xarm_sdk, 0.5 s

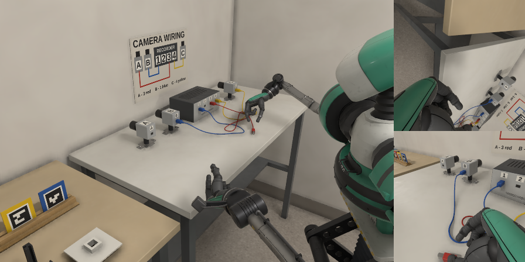R 321 -583 58, 4 64 -77, 100 -5 1, 13, tips 15 27 124, 15 67 126, 7 44 74, -10 40 66, -22 39 59. L 478 -6 135, 24 -93 27, -27 20 94, 15, tips 15 -26 124, 15 -68 125, 6 -43 74, -10 -40 66, -22 -40 60. Base. Camera 446 719 612, 9 -90 -43, -99 -10 0
right.set_servo_cartesian([320.9, -582.7, 58.0, 179.1, -40.0, 87.6])
right.set_gripper_position(117)
right.move_thumb(15.3, 27.2, 124.4)
right.move_index(15.0, 67.0, 125.7)
right.move_middle(6.6, 43.6, 74.3)
right.move_ring(-9.8, 40.4, 65.8)
right.move_little(-21.5, 39.4, 59.5)
left.set_servo_cartesian([478.1, -5.7, 134.5, 74.2, -11.8, 17.7])
left.set_gripper_position(130)
left.move_thumb(15.2, -25.9, 124.5)
left.move_index(15.0, -68.2, 125.4)
left.move_middle(6.2, -43.0, 74.5)
left.move_ring(-9.8, -39.9, 66.1)
left.move_little(-21.6, -39.6, 59.5)
base.move(0.0, 0.0, 0.0)

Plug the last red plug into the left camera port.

right.set_servo_cartesian([315.5, -576.0, 33.9, 179.4, -39.9, 90.4])
right.move_thumb(15.2, 27.2, 124.4)
right.move_index(14.8, 67.4, 125.6)
right.move_middle(6.5, 43.8, 74.4)
right.move_ring(-9.8, 40.4, 65.9)
right.move_little(-21.6, 39.1, 58.9)
left.set_servo_cartesian([477.8, -5.8, 134.7, 74.2, -11.8, 17.7])
left.move_thumb(15.1, -25.3, 124.4)
left.move_index(14.9, -68.6, 125.2)
left.move_middle(6.1, -43.2, 74.8)
left.move_ring(-9.8, -40.0, 65.6)
left.move_little(-21.5, -38.9, 58.9)
